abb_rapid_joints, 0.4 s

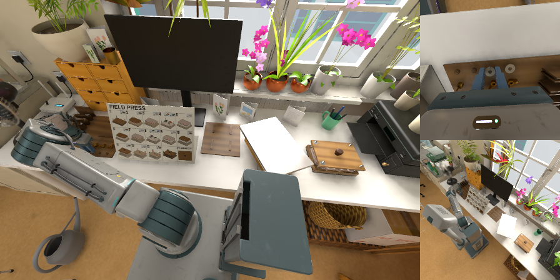R joints 12 71 -32 58 36 59 42, 662 -299 36, 0 0 -100, 100 7 0, 23. Torso joints 505. Base. Head -80 53. Camera -62 76 773, 10 -60 -80, -99 -17 0
MoveAbsJ [11.9,71.0,-32.0,58.4,35.6,59.2,42.4], vmax, fine, tool0;
g_MoveTo 23.0;
Set_torso [504.6];
Set_base [0.0,0.0,0.0];
Set_head [-80.2,52.7];

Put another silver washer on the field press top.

MoveAbsJ [6.3,54.1,-33.7,87.6,36.0,49.7,33.0], vmax, fine, tool0;
g_MoveTo 0.0;
Set_base [0.2,0.0,0.0];
